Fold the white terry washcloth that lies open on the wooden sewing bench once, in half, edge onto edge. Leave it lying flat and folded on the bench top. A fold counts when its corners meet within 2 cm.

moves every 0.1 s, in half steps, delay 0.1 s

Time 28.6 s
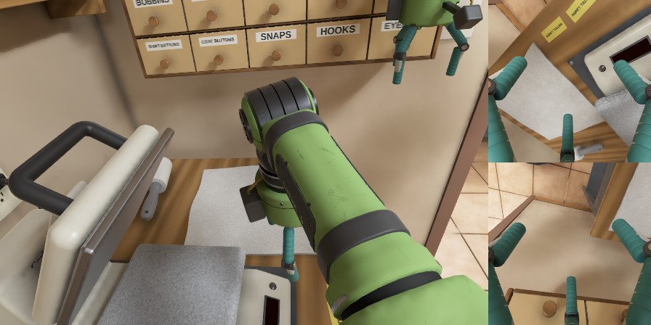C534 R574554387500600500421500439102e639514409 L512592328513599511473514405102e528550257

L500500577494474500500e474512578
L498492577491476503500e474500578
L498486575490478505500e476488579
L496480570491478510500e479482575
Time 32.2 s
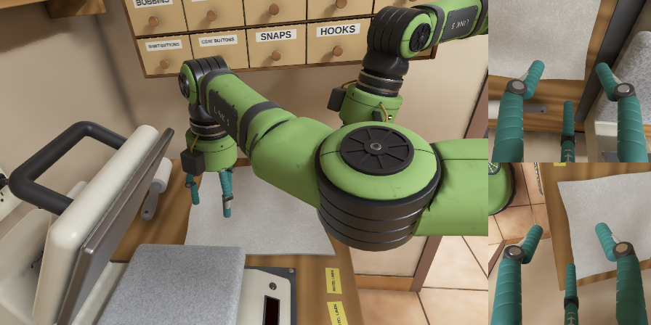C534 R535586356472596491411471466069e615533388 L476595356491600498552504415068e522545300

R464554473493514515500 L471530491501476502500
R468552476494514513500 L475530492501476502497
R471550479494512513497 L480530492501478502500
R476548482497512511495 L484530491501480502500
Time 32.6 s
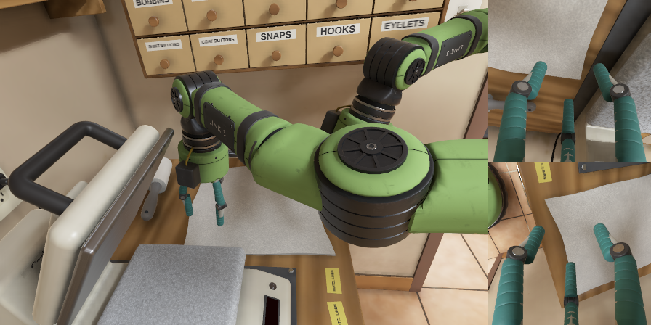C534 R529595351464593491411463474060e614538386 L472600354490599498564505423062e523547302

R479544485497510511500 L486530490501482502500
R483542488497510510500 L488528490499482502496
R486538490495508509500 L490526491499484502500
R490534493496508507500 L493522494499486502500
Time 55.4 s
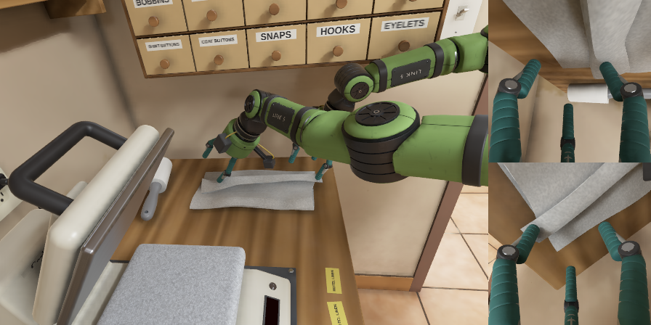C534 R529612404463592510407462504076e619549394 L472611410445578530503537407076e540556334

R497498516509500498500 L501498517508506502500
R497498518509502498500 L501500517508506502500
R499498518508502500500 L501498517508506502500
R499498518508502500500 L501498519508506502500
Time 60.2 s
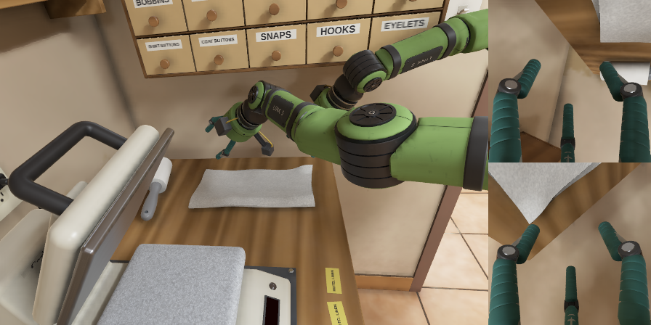C534 R529601414457583535410456497076e622539399 L474600421444566550486552416076e536554330

hold
hold
hold
hold
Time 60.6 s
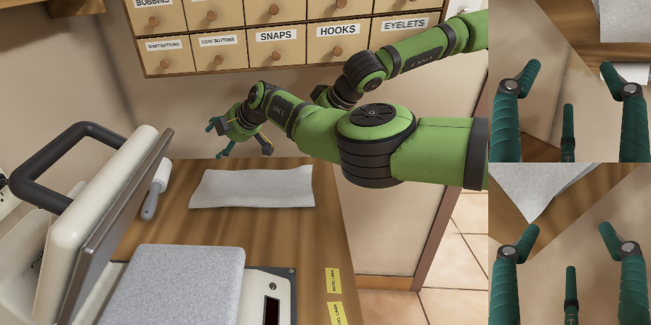C534 R529601414457583535410456497076e622539399 L474600421444566550486552416076e536554330

hold
hold
hold
hold
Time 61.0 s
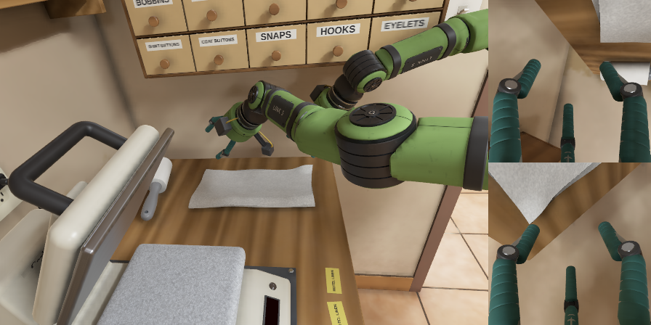C534 R529601414457583535410456497076e622539399 L474600421444566550486552416076e536554330

hold
hold
hold
hold
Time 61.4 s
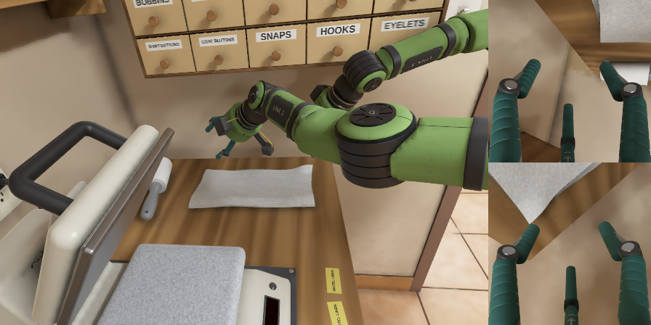C534 R529601414457583535410456497076e622539399 L474600421444566550486552416076e536554330

R498502499
R498506499498500499500
R496510501
R496512501
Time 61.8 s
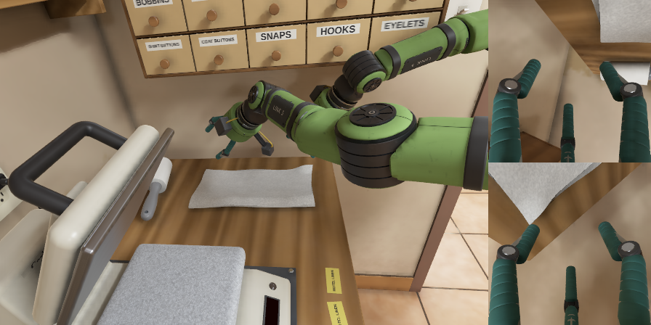C534 R529602414458584535410456497076e622540398 L474599421444566550486552416076e536554330

R496512501498500499500
R496514501
R496514501498500499500
R496516501
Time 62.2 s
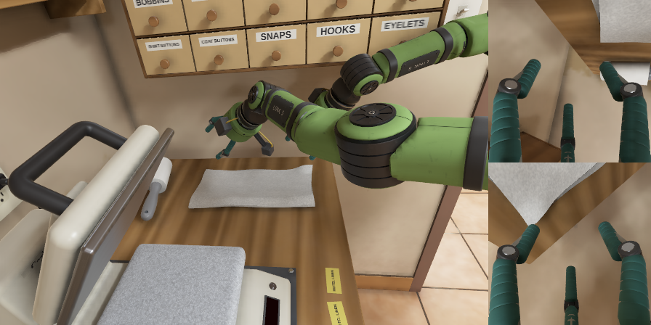C534 R528603414458584534410456498076e621542397 L474600421444566550486552416076e536554330

R495516503498500499500
R496516501498498499500
R496514501
R497514503498498499500
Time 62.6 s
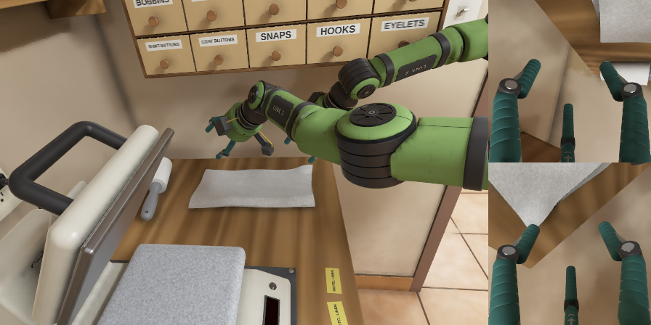C534 R528606414458585533410456498076e620543396 L474600421444566550486552416076e536554330

R497514503498500499500
R497516503497500497500
R497516503
R497516503
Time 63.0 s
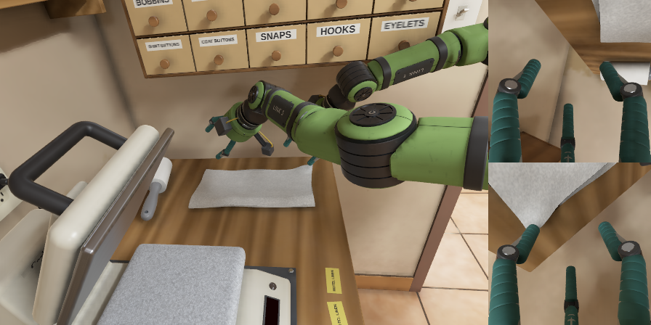C534 R527608415459585532410457498076e619545395 L474600421444566550486552416076e536554330

R497516503498500499500
R497516503
R497518503498500499500
R497516503498500499500
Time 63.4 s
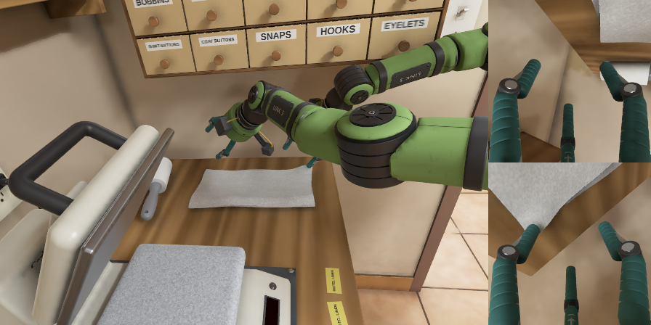C534 R527611415459586531409458498076e618547393 L474599421444566550486552416076e536554330

R497516503
R497514503498500499500
R498514501
R499514504498500499500
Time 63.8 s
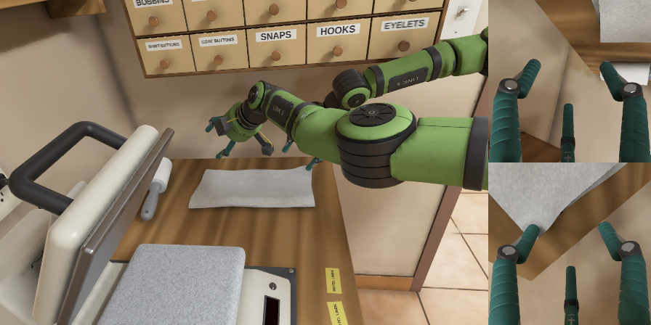C534 R526613416460586530409458499076e618549392 L474600421444566550486552416076e536554330

R499512504498498499500
R499510504
R499508502498500499500
hold
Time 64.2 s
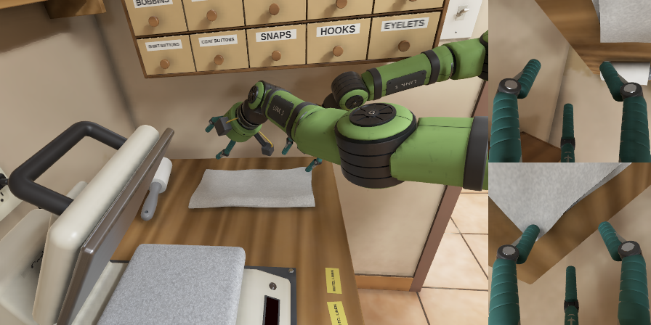C534 R526615416460587529409458499076e617550390 L474599421444566550486552416076e536554330

hold
hold
hold
R500494500
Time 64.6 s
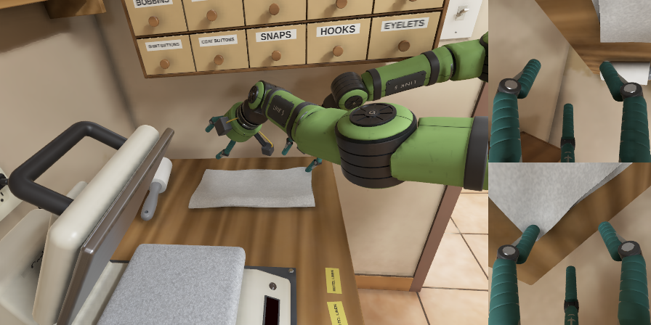C534 R526615416460587529409458499076e617551390 L474599421444566550486552416076e536554330

R502488501
R504480499
R505474497502498501500
R507470496
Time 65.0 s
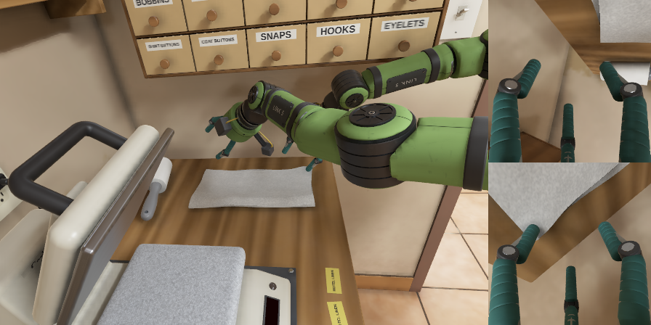C534 R527613416460587529409458499076e618549392 L474600421444567550486552416076e536554330

R510468495
R515468492
R519468491501500502500
R524470489
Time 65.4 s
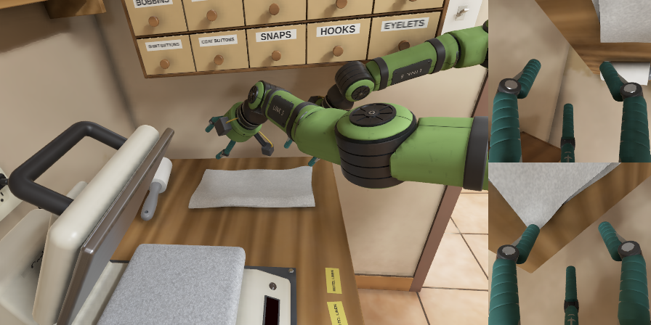C534 R528608415459586529409458498076e620545397 L474600421444566550486552416076e536554330

R526472489
R527474487
R525476487
R525480487
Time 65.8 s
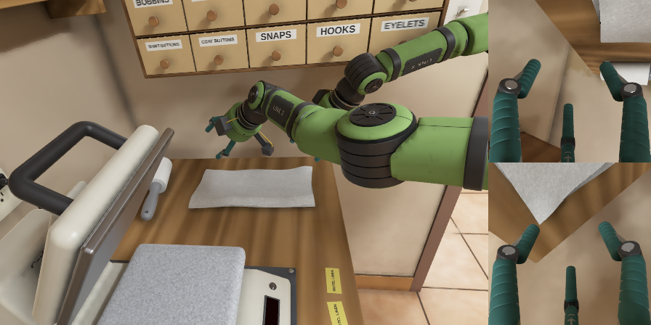C534 R533603413458586530410457498076e625540402 L474600421444566550486552416076e536554330

R522484488
R517488491502500501500
R510494495
hold
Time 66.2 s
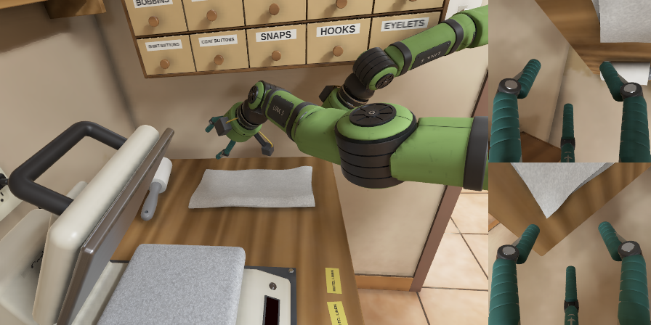C534 R535601412458585530410457498076e627538405 L474599421444566550486552416076e536554330

hold
hold
R504498493499500498504 L503496490499500498504
R507494485497498497503 L506490479497500495503
